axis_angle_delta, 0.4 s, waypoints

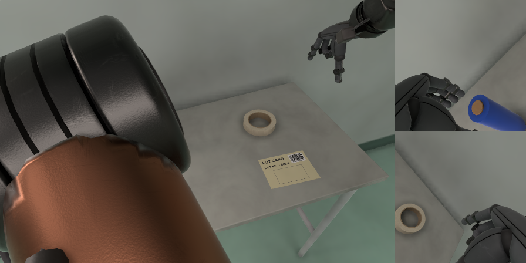R 585 -157 303, 0 0 -100, 100 0 0, 61, tips 13 -11 103, 13 89 104, 5 37 62, -9 34 56. L 688 294 189, 9 1 -100, -99 -11 -9, 55, tips 13 -7 105, 18 -75 106, 3 -76 105, -10 -78 102. Camera 206 206 599, 69 -10 -72, -25 -96 -10

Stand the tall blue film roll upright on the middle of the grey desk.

right position: 0.0 0.0 0.0; gripper: 6.1; thumb: 0.0 0.0 0.0; index: 0.1 0.0 0.0; middle: 0.0 0.0 0.1; ring: 0.0 0.0 -0.1
left position: 3.0 -0.3 -1.6; rotation: 0.21 -0.83 0.51 0.7; gripper: 6.3; thumb: 0.0 0.6 -0.1; index: 0.0 -0.3 -0.1; middle: 0.0 -0.2 0.1; ring: 0.0 0.0 0.0
